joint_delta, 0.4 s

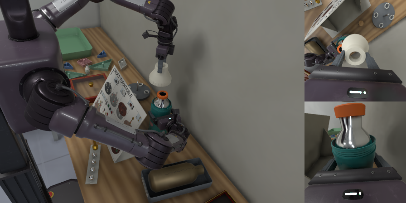R joints 60 30 -107 60 15 50 65, 562 7 921, 7 98 -17, 100 -8 0, 103. L joints 122 7 -125 69 -74 39 105, 581 74 1144, 0 1 -100, 68 74 1, 63. Torso joints 811. Base. Camera 81 -700 1697, 40 66 -64, 89 -46 8

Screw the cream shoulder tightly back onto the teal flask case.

R500499500499499500500490 L467440529506532476594490 B500500500
